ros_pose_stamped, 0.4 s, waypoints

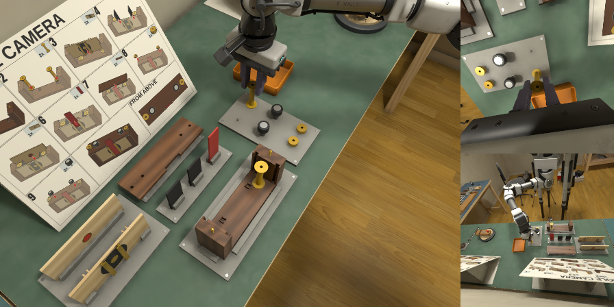R 786 63 63, 0 0 -100, 94 34 0, 24. Camera 381 416 636, 43 -31 -85, -58 -81 1
pose: {position: {x: 0.7858, y: 0.0633, z: 0.0632}, orientation: {x: 0.573, y: 0.820, z: 0.000, w: 0.000}}
gripper: {position: 0.0242}

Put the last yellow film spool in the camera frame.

pose: {position: {x: 0.7852, y: 0.0638, z: 0.0908}, orientation: {x: 0.573, y: 0.820, z: 0.000, w: 0.001}}
gripper: {position: 0.0197}
